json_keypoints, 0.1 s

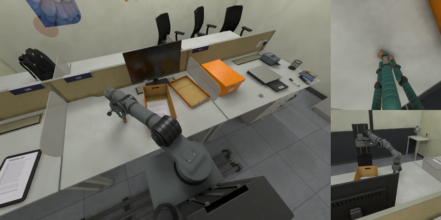R 661 284 51, 1 -1 -100, -19 -98 1, 30. Base. Camera 8 142 929, 54 -21 -81, -37 -93 0
{"arm": {"points": [659.7, 284.7, 170.9, 665.3, 308.2, 50.8, 656.1, 259.5, 51.0]}, "base": [0.0, 0.0, 0.000]}

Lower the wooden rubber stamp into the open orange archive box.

{"arm": {"points": [660.7, 284.4, 193.9, 664.9, 300.9, 73.8, 658.3, 266.0, 74.0]}}
